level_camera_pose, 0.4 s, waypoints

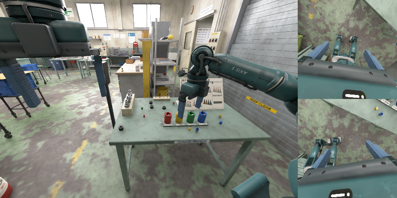R 171 244 363, 0 100 0, 81 0 59, 110. L -158 92 191, 0 100 0, 93 0 37, 110. Base. Head -22 28. Camera 1343, 0 47 88, 100 0 0
R543561341500600500581500559110 L461523298500600500593500537110 B500500500 E500500

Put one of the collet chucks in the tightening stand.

B511493495
